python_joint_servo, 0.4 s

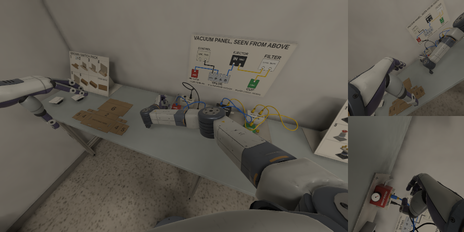R joints 68 3 -96 54 -3 -86 33, 733 -133 104, 28 -90 -32, 96 27 9, 12, tips 17 28 106, 18 66 107, 7 43 74, -10 40 63, -21 39 59. L joints 47 66 -13 129 87 -73 13, 459 220 377, 26 -22 -94, -72 60 -34, 96, tips 15 12 123, 21 -106 124, 4 -106 125, -13 -107 122, -28 -104 102. Torso joints 764. Base. Head -13 46. Camera 129 -18 617, 68 -16 -72, -23 -97 0
right.servo_j([1.195, 0.059, -1.680, 0.948, -0.046, -1.493, 0.584])
right.gripper.move(0.012)
right.move_thumb(0.017, 0.028, 0.106)
right.move_index(0.018, 0.066, 0.107)
right.move_middle(0.007, 0.043, 0.074)
right.move_ring(-0.010, 0.040, 0.063)
right.move_little(-0.021, 0.039, 0.059)
left.servo_j([0.824, 1.147, -0.222, 2.260, 1.520, -1.276, 0.232])
left.gripper.move(0.096)
left.move_thumb(0.015, 0.012, 0.123)
left.move_index(0.021, -0.106, 0.124)
left.move_middle(0.004, -0.106, 0.125)
left.move_ring(-0.013, -0.107, 0.122)
left.move_little(-0.028, -0.104, 0.102)
torso.move(0.764)
base.move(0.000, 0.000, 0.000)
head.move(-0.234, 0.801)

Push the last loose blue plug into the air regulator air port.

right.servo_j([1.277, 0.027, -1.656, 1.143, 0.013, -1.712, 0.513])
right.move_index(0.018, 0.066, 0.108)
right.move_ring(-0.010, 0.040, 0.066)
right.move_little(-0.021, 0.039, 0.060)
left.servo_j([0.818, 1.148, -0.221, 2.262, 1.518, -1.272, 0.232])
torso.move(0.765)
head.move(-0.232, 0.801)
